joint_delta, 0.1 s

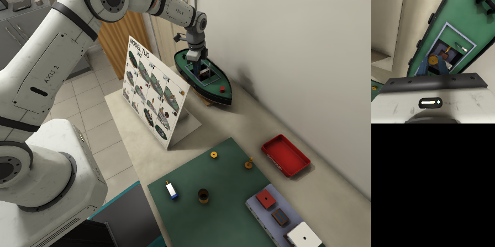R joints -14 61 67 1 52 73, 720 164 107, -1 1 -100, 86 50 0, 24. Torso joints 604. Base. Camera 307 -386 675, 28 50 -82, 79 -60 -10

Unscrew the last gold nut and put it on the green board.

R500499502500496220490 B500500500
